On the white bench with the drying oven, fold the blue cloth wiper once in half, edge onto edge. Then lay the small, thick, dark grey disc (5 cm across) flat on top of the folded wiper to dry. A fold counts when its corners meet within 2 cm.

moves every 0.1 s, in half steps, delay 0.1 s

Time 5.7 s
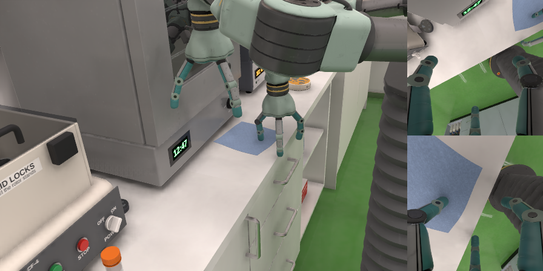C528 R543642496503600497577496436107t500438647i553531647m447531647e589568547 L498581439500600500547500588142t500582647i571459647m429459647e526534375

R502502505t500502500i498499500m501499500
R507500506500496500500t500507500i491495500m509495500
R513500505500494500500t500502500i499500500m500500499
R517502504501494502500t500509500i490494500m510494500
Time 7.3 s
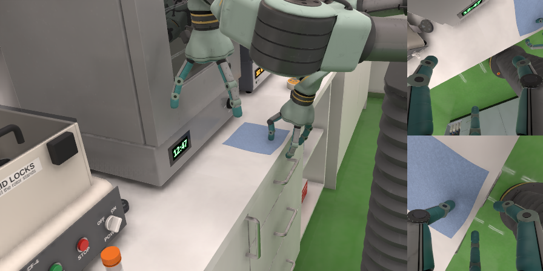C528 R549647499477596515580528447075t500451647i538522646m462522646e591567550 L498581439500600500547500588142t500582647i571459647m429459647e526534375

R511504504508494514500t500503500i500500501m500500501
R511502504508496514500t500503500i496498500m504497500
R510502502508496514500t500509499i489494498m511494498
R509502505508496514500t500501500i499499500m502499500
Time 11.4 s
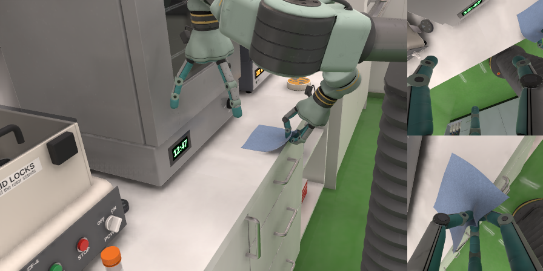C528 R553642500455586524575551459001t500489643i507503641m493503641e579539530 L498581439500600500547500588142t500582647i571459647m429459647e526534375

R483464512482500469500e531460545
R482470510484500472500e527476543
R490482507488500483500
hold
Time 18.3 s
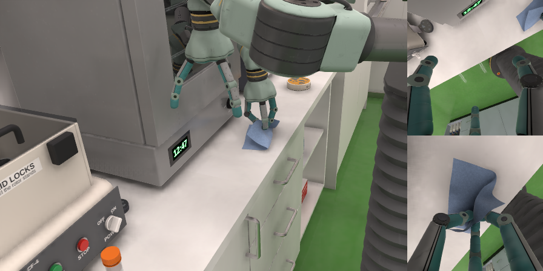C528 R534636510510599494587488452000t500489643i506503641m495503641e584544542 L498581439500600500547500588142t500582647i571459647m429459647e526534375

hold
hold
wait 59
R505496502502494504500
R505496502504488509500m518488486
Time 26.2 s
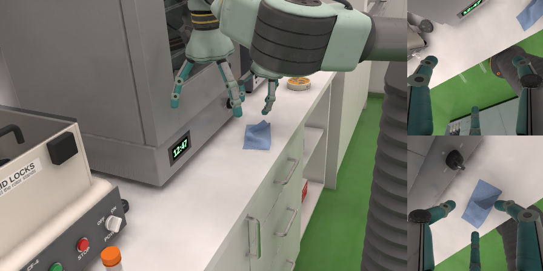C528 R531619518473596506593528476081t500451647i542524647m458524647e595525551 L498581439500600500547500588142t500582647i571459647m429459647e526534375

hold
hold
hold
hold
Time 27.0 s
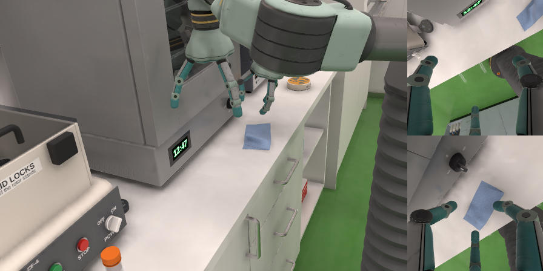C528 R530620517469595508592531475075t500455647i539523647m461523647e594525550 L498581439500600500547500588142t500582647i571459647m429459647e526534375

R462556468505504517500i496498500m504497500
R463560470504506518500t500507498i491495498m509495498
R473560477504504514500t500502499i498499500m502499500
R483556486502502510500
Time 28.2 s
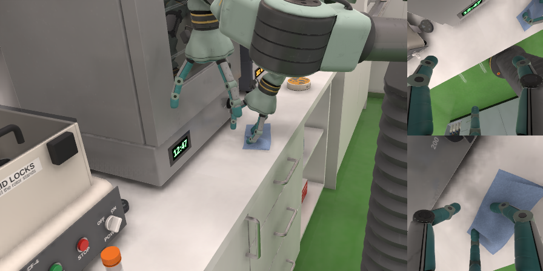C528 R520640511458590512586543474063t500461646i534520647m466520647e586545544 L498581439500600500547500588142t500582647i571459647m429459647e526534375

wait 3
Ri500502500
R503500501m500502500
hold
hold
Ri500502501
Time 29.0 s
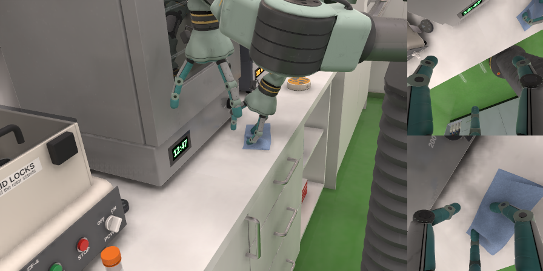C528 R520641511458590512586543474063t500461646i535519646m466519646e586545544 L498581439500600500547500588142t500582647i571459647m429459647e526534375

R503502501t500498501i502504501m498503501
R503502501498502501500m497503501
R500502500498504501500t500496500i504505500m495505500
R499502498498506501500i505505501
R498502496t500497500i506506501m494505500
R498500496500504500500t500497500i507506501m493504500
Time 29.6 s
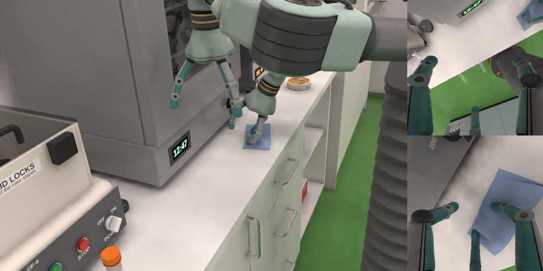C528 R520641511458590512585544471069t500457647i536521646m464522646e586546544 L498581439500600500547500588142t500582647i571459647m429459647e526534375

R498502496t500496500i508507500m492505500
R499502498500504500500i508507501
R499502498t500496500i509508500m493504500
R501502497i509508500m493503501
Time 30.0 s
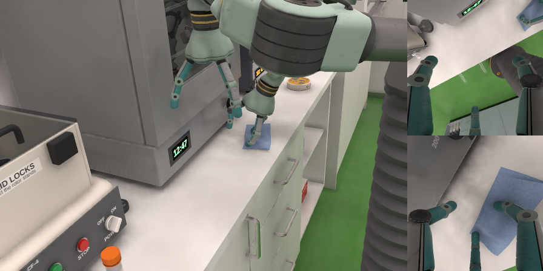C528 R519640510459590513585544470079t500453647i540523646m458525646e585546542 L498581438500600500547500588142t500582647i571459647m429459647e526534375

R501502497t500496500i510509500m493504501
R501502497500502500500i509508500m494503501
R501502497i508507500
hold
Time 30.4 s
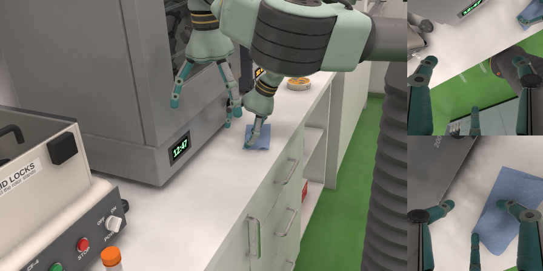C528 R518640510459590514585543469089t500449647i545526646m454527647e584546542 L498581439500600500547500588142t500582647i571459647m429459647e526534375

Rm497502500
Ri505505501m498501500
Ri504505501m499501500
Ri503504501
Rm500500499
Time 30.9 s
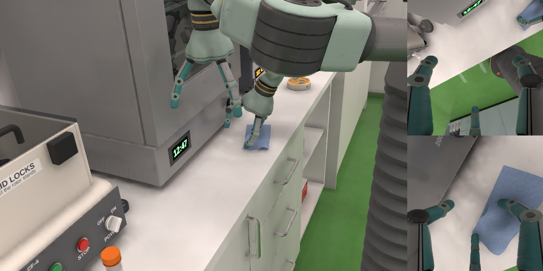C528 R518640509459590514585543469091t500449647i547527647m453527647e584546541 L498581439500600500547500588142t500582647i571459647m429459647e526534375

R503502501i502504501m501500500 L503498501t500496500i496502500m504502500
R504490500i501504501m501500500 L497506499502500504500t500488500i489506500m511506500
R507476501m502499500 L490514498503500507500t500488500i490506500m510506500
R516454506i500503500m502499500 L480526494505498511500t500490500i491506500m509506500
R525436513i498498499m502499500 L474534492508498514500t500494500i491506500m509506500
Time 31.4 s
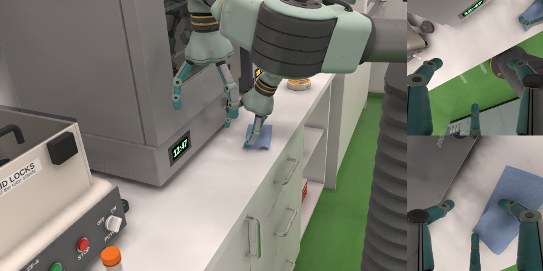C528 R518639509459590514585543469091t500449647i548530648m454527647e584545541 L497582438499600501547500588127t500572647i562464647m438464647e526535374

R548434534i497496499 L467542490510498518500t500495500i490505500m510506500
R570442555e553446562 L465548489511498519500t500495500i490505500m510505500
R584452572i498497500e567450573 L460550489511498521500t500494500i490505500m510505500
R589456579e577454577 L460552489511498521500t500493500i490506500m510505500
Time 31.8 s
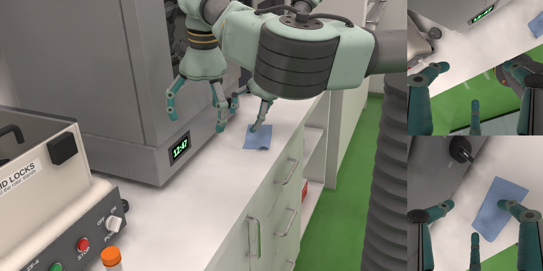C528 R525628514459590514584544469088t500449647i545527647m455526647e590536548 L491590437489599506546500589105t500564647i551470647m449471647e527541370

R591458578e583460575 L458552490511496521500t500492500i490506500m510506500
R591458578e594474579 L460552489510498522500t500491500i490506500m510506500
R593458577e602484580 L459552487510498524500t500491500i490506500m510506500
R591456578e610490576 L459552487512498523500t500491500i489506500m511506500
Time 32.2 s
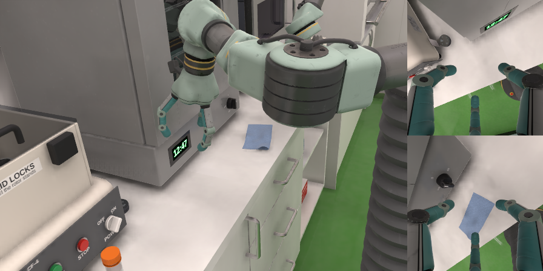C528 R540621528458590514584544469087t500449647i544525647m455526647e605528562 L483599435477597512545500589081t500555647i539477647m461477647e528548365

R591456578e619498572 L459552487511496521500t500490500i489506500m511506500
R588458577e623508566 L460552489511498521500t500488500i489507500m511507500
R583462571e621516558 L460554489511498521500t500488500i489507500m511507500
R575466566 L458552490512498523500t500487500i495503500m505503500
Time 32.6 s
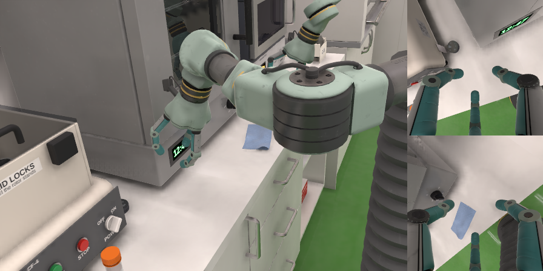C528 R556614542458590514584544469087t500449647i544525647m455526647e626527576 L475609433464592517543500590054t500542647i527484647m473484647e530556361

R563470553e595512533 L460550489511498521500t500487499i495503499m505503499
R554476544e580514524 L462548488511498519500t500487500
R540480533e563518518 L467542488510498518500t500495498i490506496m510506496
R531484526e547510512 L472536490507498516500t500498500i499501500m501501500
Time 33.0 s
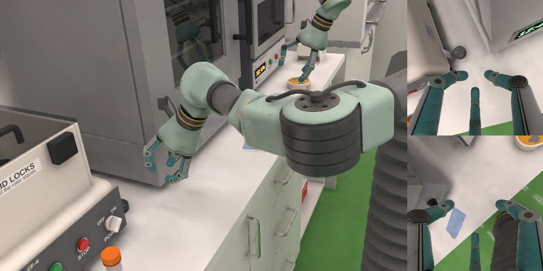C528 R567608552458590514584544469087t500449647i544525647m455526647e645529583 L467618431453585523542499591032t500526647i520489647m480489647e532563358

R517490514e525504507 L480528494506498513500t500495498i495503498m505503498
Re507498501 L485520496504500509500t500487496i488506494m512506494
R504498500 Lt500501500i500499500m499499500
Lt500503502i506497503m494497503
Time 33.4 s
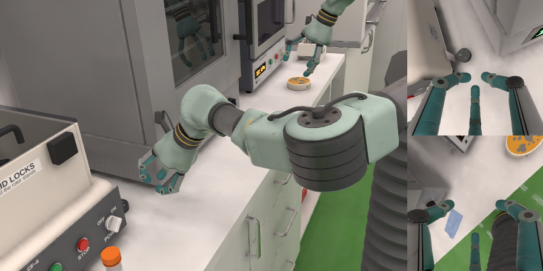C528 R571607556459590514584544469087t500449647i544525647m455526647e651531584 L462624430446580526542499591016t500519645i513493644m487493644e533567357

hold
Li505497502m495497502
hold
hold
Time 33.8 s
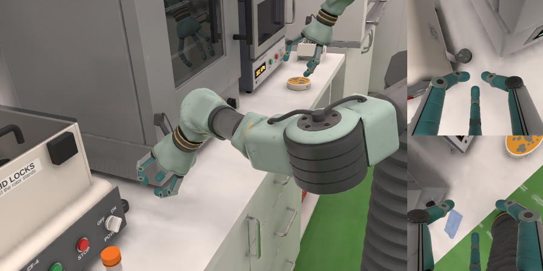C528 R571607556459590514584543469087t500449647i544525647m455526647e651530584 L462625430445580526542499591027t500522647i518490646m482490646e534568357

L502498499
L496500502
L485502506
L471506513
L456508519
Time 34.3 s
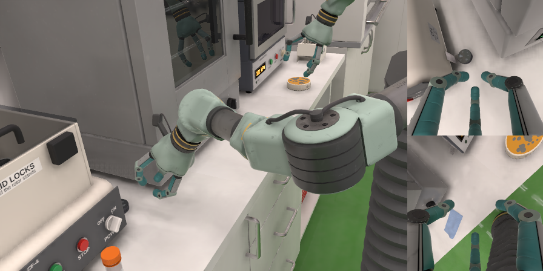C528 R571607556459590514584544469087t500449647i544525647m455526647e651530584 L460626430446580526542499591027t500522647i518489646m481489646e533568357

L446512521
L441516526
L441520526
L444522527
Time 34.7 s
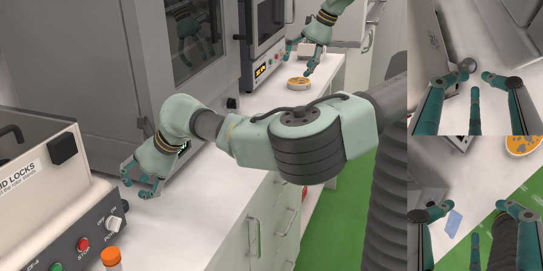C528 R571607556459590514584543469087t500449647i544525647m455526647e651530584 L450628434446580526542499591027t500522647i518489646m481489646e530570365

L449524524
L457524521
L468522516
L477518512
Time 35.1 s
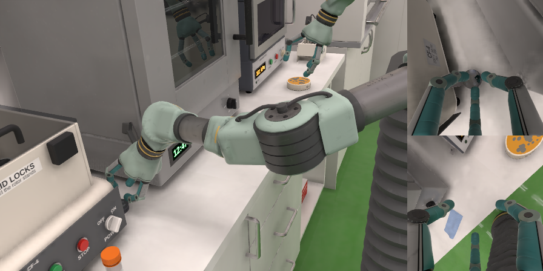C528 R571607556459590514584543469087t500449647i544525647m455526647e651530584 L441633439446580526542499591027t500522647i518489646m481489646e526573377

L488514507
L495510502
L500506500
L502504499
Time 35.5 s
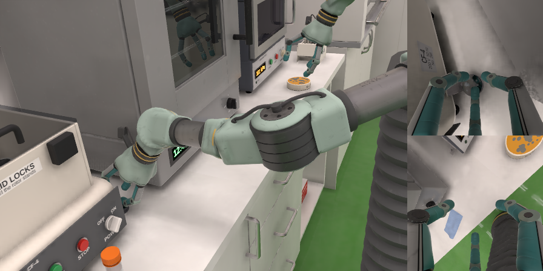C528 R571607556459590514584544469087t500449647i544525647m455526647e651530584 L438636440446580526542499591027t500522647i518489646m481489646e526575382

hold
hold
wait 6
L506496499m500500501
hold
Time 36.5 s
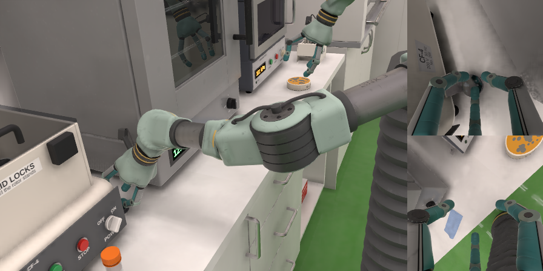C528 R571607556459590514584544469087t500449647i544525647m455526647e651530584 L438637440445580526542499591027t500522647i518489646m481489646e526575382

hold
L504496498
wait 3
L502498499
L502500499
hold
L505502498m499500499
